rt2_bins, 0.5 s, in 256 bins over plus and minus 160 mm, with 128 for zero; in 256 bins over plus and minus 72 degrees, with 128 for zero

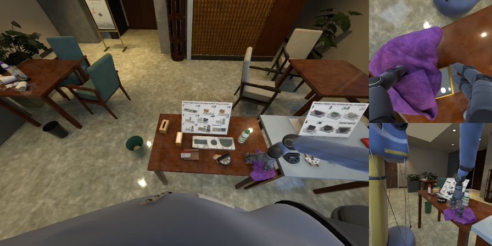R 483 -527 785, 2 3 -100, 43 90 3, 113, tips 0 -71 176, 15 64 178, -15 65 177. Base. Camera 126 -1 1742, 60 5 -80, 8 -100 0

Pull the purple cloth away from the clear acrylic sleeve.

0 129 125 128 127 128 128 12 128 112 128 128 142 128 128 149 129 128 128 128
